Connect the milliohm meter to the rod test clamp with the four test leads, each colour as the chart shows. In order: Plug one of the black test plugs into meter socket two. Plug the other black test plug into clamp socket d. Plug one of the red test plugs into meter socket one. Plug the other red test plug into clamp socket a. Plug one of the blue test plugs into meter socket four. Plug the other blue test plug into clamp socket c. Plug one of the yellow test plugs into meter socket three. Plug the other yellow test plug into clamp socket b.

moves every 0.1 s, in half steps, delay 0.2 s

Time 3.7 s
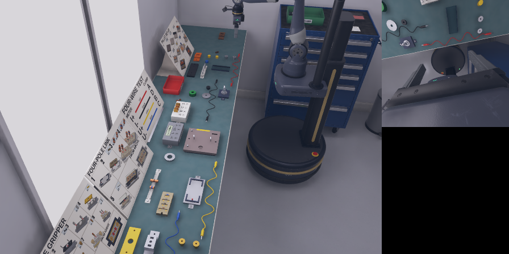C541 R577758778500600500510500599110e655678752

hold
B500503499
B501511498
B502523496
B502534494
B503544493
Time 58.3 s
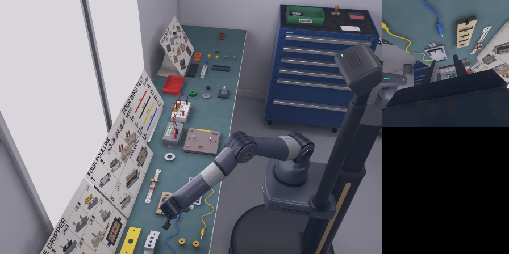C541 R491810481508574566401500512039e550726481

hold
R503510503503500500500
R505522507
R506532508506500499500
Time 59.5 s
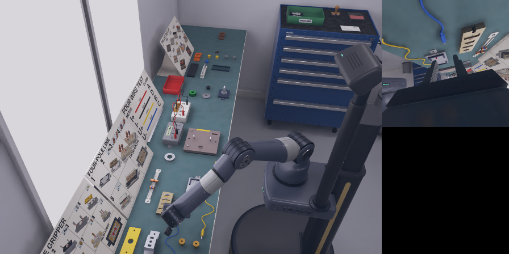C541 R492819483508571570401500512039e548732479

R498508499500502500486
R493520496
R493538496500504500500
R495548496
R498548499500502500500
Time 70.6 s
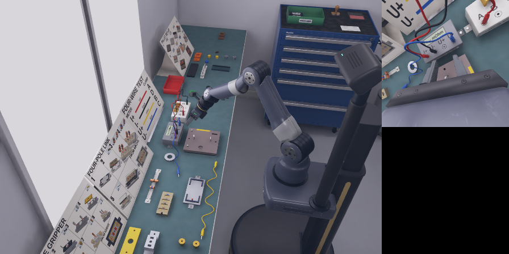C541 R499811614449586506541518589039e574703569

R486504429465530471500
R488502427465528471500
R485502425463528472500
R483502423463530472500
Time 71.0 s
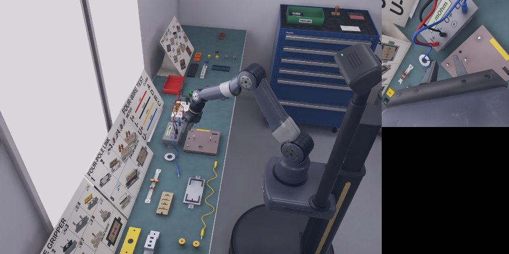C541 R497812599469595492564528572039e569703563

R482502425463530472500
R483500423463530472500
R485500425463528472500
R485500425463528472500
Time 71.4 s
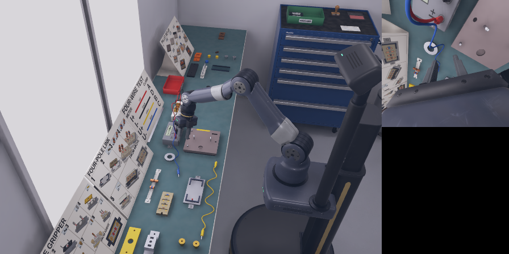C541 R493812582485595471584528547039e562708561

R483502426463528472500
R485502425463528472500
R486504429465528473500
R485510433466528475500
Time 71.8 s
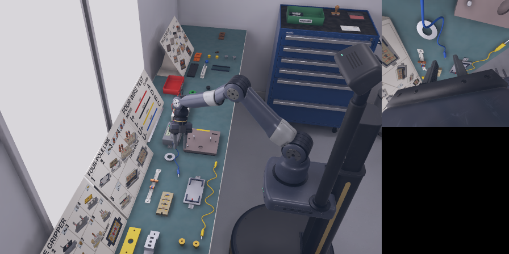C541 R489813566497586449596517522039e555716561

R490518447473522480500
R493522458480516486500
R497520469490508494500
R498516480
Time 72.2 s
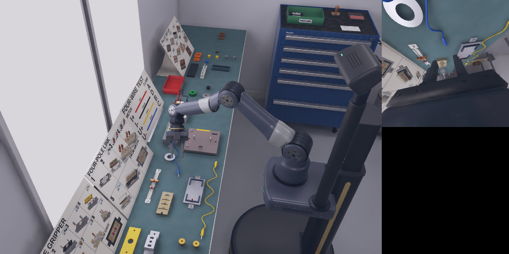C541 R487816553500573431600502502039e549724561

R501508490500500500500
R501502496
hold
hold
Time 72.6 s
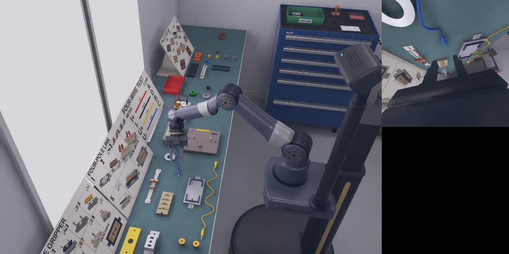C541 R486819549500571429600500499039e547727560

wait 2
R502498501
hold
R502498501
hold
R502500501
hold
R503500500500500500486
R505508494500498500500
R510520488500494500500
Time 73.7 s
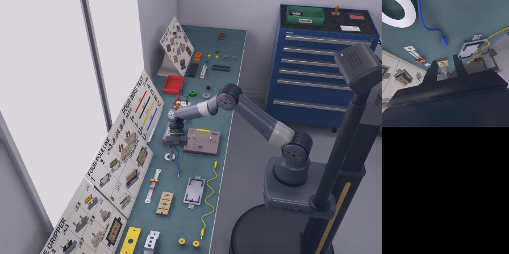C541 R486819549500571430600500499039e547727560

R512538486500490500500
R509550489500486500500
R504550495
R503540500
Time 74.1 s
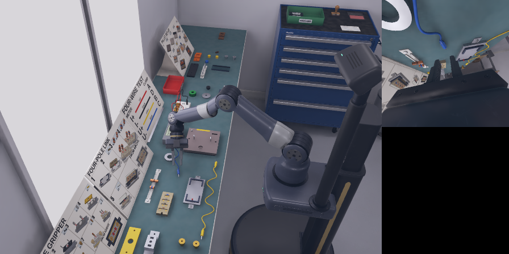C541 R488824547503571430600500504025e545729560

R503526500
R503518500
hold
hold
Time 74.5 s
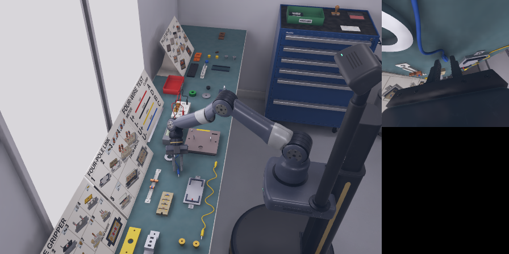C541 R488833547506571430600499508025e543736560

R500500500500500500475
hold
hold
R506500499
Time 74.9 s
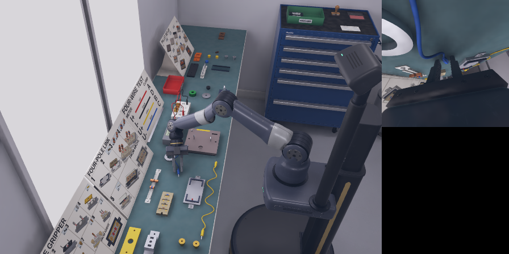C541 R488834547506571429600500508024e542737560

hold
hold
hold
hold
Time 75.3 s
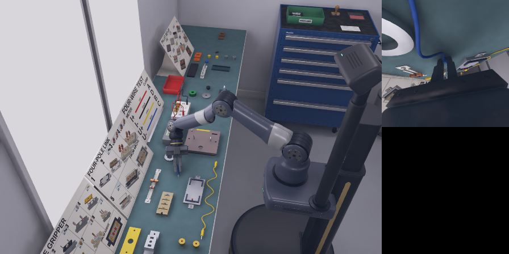C541 R488834547505571429600500507011e542737561

R503484500
R503466503502498501500
R508448522511492509500
R516442547520484517500
R521452578526480522500
R523470600528476526500
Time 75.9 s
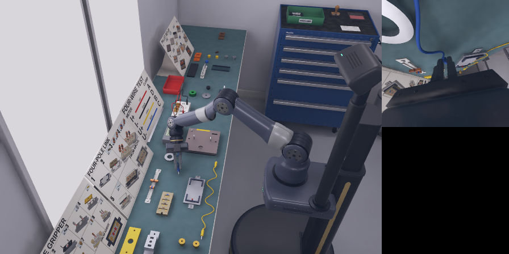C541 R489828549505573432599502510011e545731560

R525482614529474527500
R525484617531476526500
R525484614531476526500
R525486614532476527500
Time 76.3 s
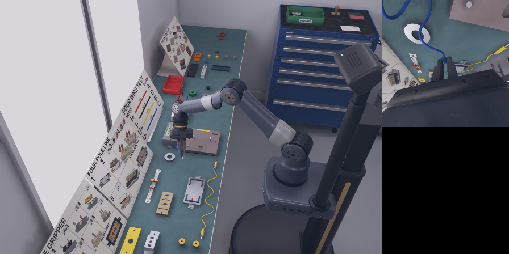C541 R493820569500586448594517529011e552722564

R523484610532476527500
R524482611532476527500
R523482613532476527500
R523486613531476526500
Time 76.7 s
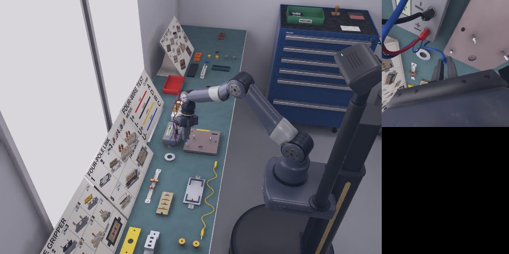C541 R498817594490594468583526550011e560716569

R522484612531478526500
R522480612531478526500
R523478613532476527500
R523478610532476527500
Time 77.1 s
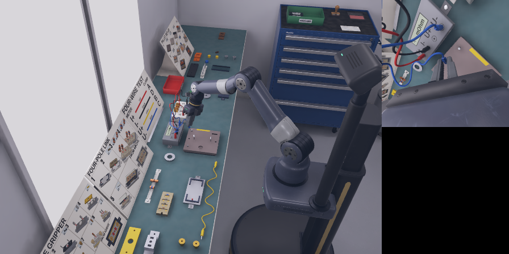C541 R502814618475596487567527569011e568713575

R522478612529476527500
R517478611529476527500
R515478614532476527500
R505478606532476527500
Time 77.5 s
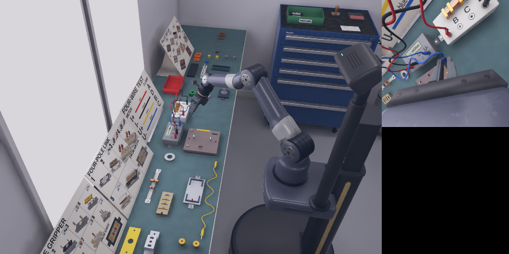C541 R506810643457590502548521585011e575714583

R469488584529476527500
R438504562528478526500
R442530532522484518500
R464546512514492512500
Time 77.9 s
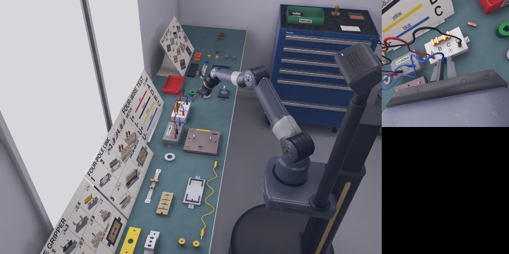C541 R505806665439578511528508596011e580724593

R484542500
R495528496
R501512496
hold
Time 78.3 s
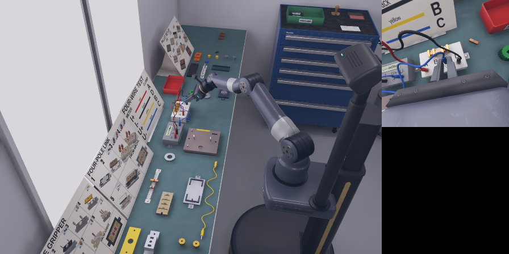C541 R497814670431571514520500598011e576735597

hold
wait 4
R501498496
hold
hold
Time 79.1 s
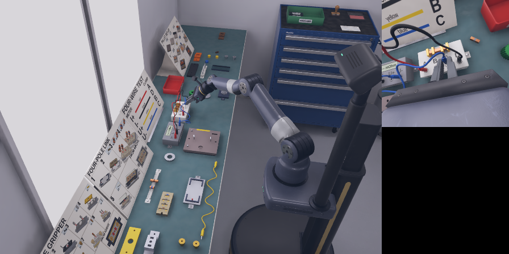C541 R496816670431571514520500598011e576736597

hold
R503502497
R503506497
R503512497
R503514497
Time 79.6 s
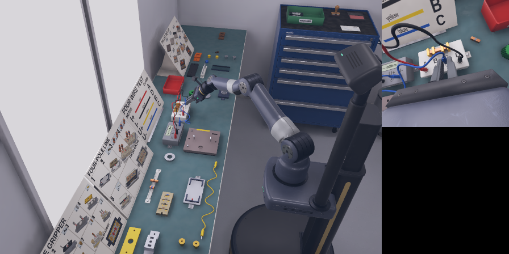C541 R497816669431571514520500598011e576735597

R501516498
R503520497
R501524496
R501524496
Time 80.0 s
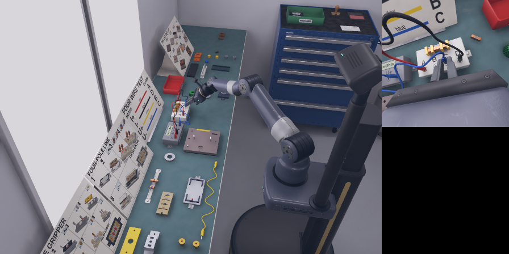C541 R497819669431571514520500598011e576737597

R501522496
R501520496
R500504497
R500494497
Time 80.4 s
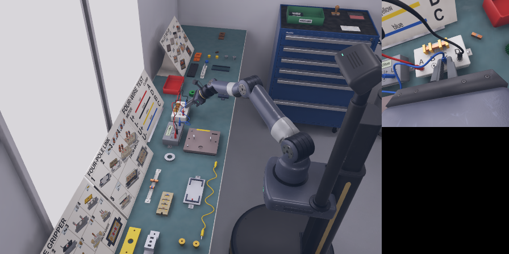C541 R497822669430570515520500598011e576739598

R500492497
hold
hold
R500494497499498502514
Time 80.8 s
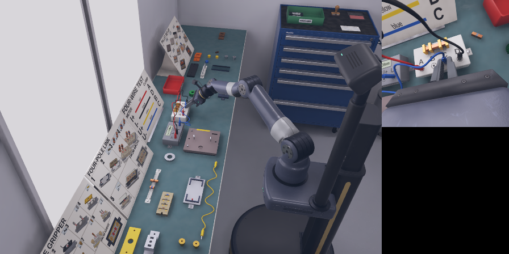C541 R497822669431571514520500598011e575739597

R503492497500498503511
R514486496
R528474492501500498515
R547456484504496493500
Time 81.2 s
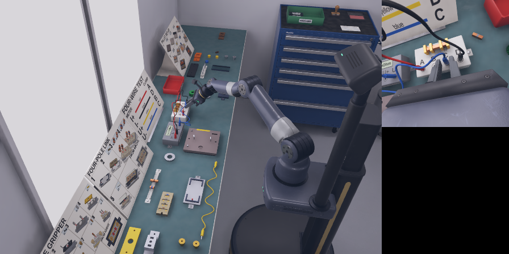C541 R497821669430571513519500598024e575738597

R560446472509488486500
R562454445516478477500
R556470417523470467500
R543488398525468461500
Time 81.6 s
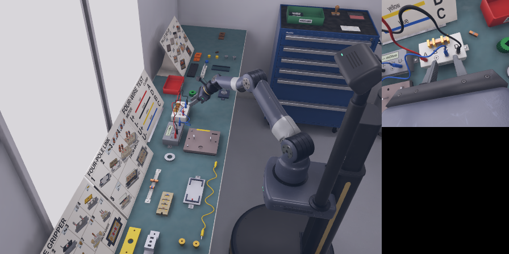C541 R505813666433573513516496599039e580727594

R533498389526466459500
R528506391526466459500
R527508392526466459500
R527508392526466459500
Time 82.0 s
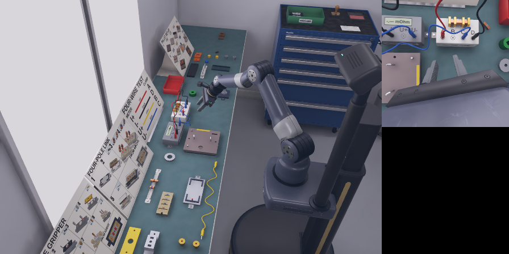C541 R515810646451586515490477597039e582708581

R526506397525466461500
R526504397525466461500
R527502392526466459500
R529504394525466461500
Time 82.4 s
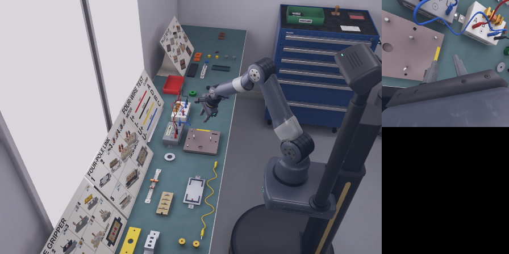C541 R521811624473593523458466584039e579698566

R529504397525468461500
R526504400525468461500
R525500398528466461500
R526500400526466462500
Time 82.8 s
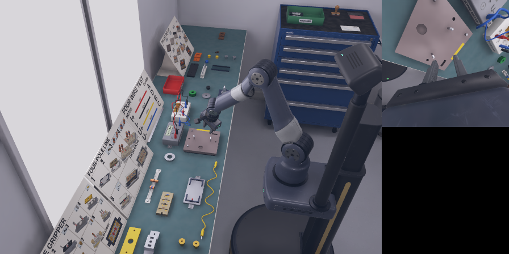C541 R527812601492593537430469564039e577692551

R525500401526468462500
R524504406524468462500
R522512409522470464500
R519522427519476471500
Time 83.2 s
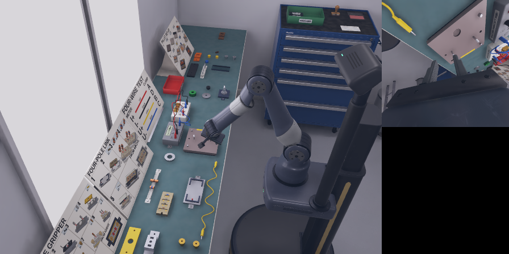C541 R533812579506583556409481538039e572691536

R516528446514482477500
R513526466507490488500
R508518481
R505510491498500499500
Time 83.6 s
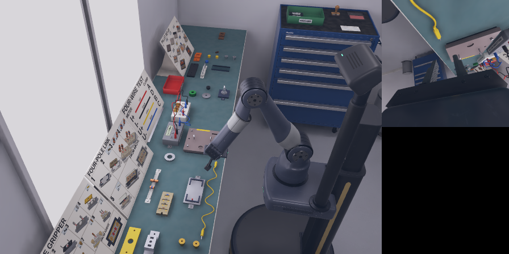C541 R537816562511572569402498518039e563696523

R501504496
hold
hold
hold
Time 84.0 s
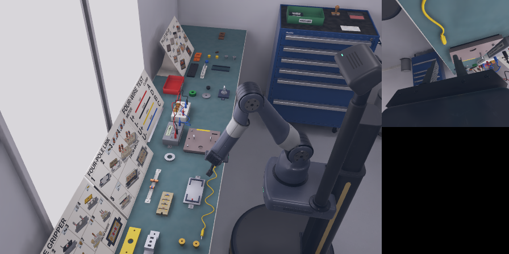C541 R538819560512571570401500516039e560698520

hold
hold
R500500503
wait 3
R499510504500500500486
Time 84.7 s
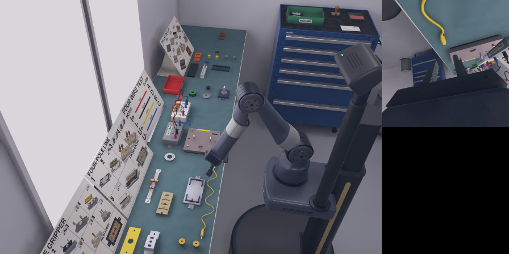C541 R538819560512571570401500517039e560698520

R496522507500502500500
R496538507500504500500
R498548506
R497548503502502501500
R500540500
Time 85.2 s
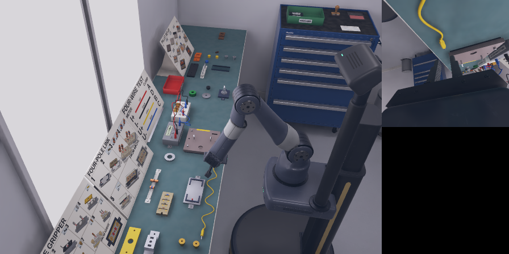C541 R537824561513571569402500518025e556702521

R501528498
R501518498
R500508500
hold
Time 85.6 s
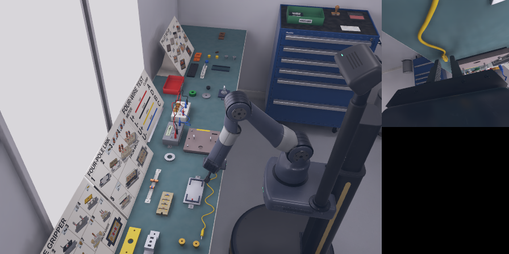C541 R536833561513570570402500519025e549710521

hold
R502502501499500502474
hold
hold
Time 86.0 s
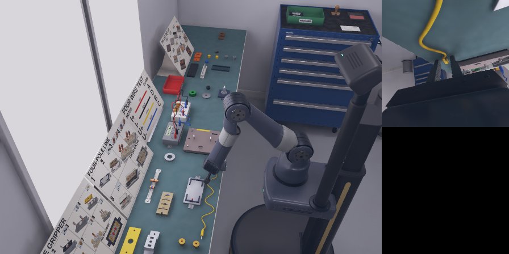C541 R536834561513570570402500519025e549710521

hold
hold
hold
R499486502
R499468502499502502500
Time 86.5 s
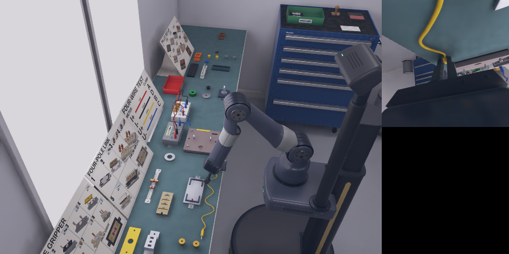C541 R537834561513571570402500519011e549710521

R503450515492508509500
R506444536486516520500
R512454567481526529500
R514472590477530533500
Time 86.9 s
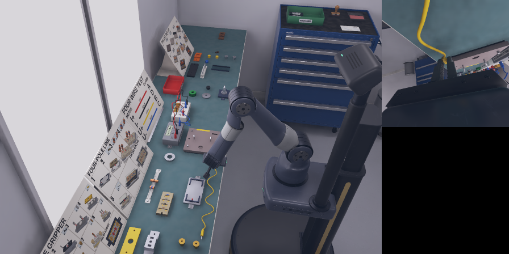C541 R536826563512574566403496523011e554705522

R515486598476530535500
R512490601478530536500
R509490599479528535500
R509488599479528535500
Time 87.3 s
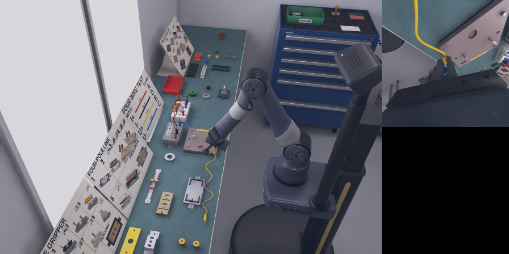C541 R539821582506586550414479546011e568694539

R507488597478530536500
R506490599478530536500
R506490599477528533500
R501486599478530536500
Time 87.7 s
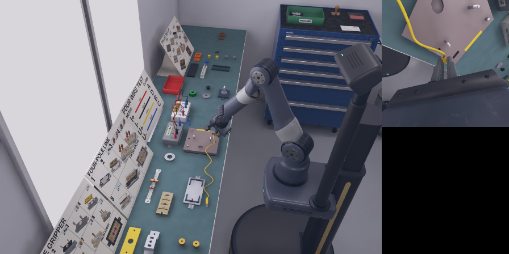C541 R540819603491593535434468568011e579692554

R475480586478530536500
R445476566478528536500
R417472527478530536500
R401470493478530536500
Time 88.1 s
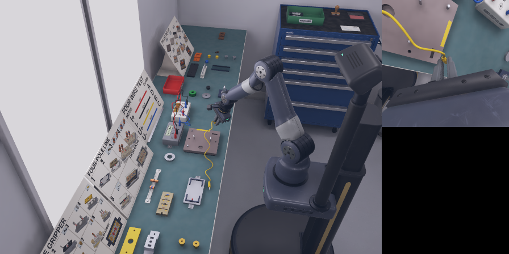C541 R537816623473594523459468585011e586695566

R394470471476528535500
R392472467476528535500
R392474470476530538500
R394480477476530538500
